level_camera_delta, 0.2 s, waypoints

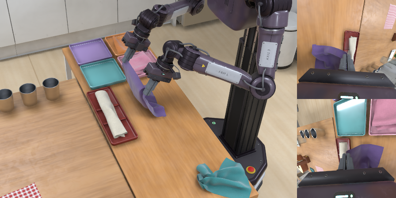R -68 1172 1555, -46 86 -21, 79 51 35, 2. L 25 1178 1354, -46 86 -21, -78 -51 -35, 2. Base. Camera 1339, 2 67 74, 100 -3 0

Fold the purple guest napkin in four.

R487510493500500501499 L486510493503501495501 B501500500
